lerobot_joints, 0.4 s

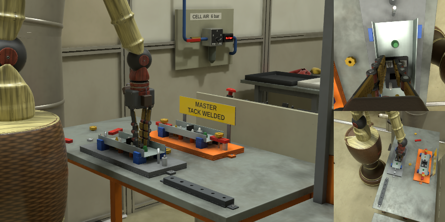R joints 1 7 43 106 0 23 77, 463 -6 64, 0 0 -100, -98 -21 0, 21. Torso joints 288. Base. Camera -264 -1592 530, 45 87 -20, 89 -46 0
{"j1.pos": 1.0, "j2.pos": 7.3, "j3.pos": 43.2, "j4.pos": 106.1, "j5.pos": 0.3, "j6.pos": 23.1, "j7.pos": 76.7, "grip.pos": 16, "t1.pos": 288.0, "forward.pos": 0.0, "left.pos": 0.0, "turn_left.pos": 0.0}

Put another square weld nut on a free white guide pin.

{"j1.pos": -1.0, "j2.pos": 3.3, "j3.pos": 40.2, "j4.pos": 107.7, "j5.pos": -0.1, "j6.pos": 28.5, "j7.pos": 77.9, "grip.pos": 18, "t1.pos": 288.0, "forward.pos": 0.0, "left.pos": 0.0, "turn_left.pos": 0.0}
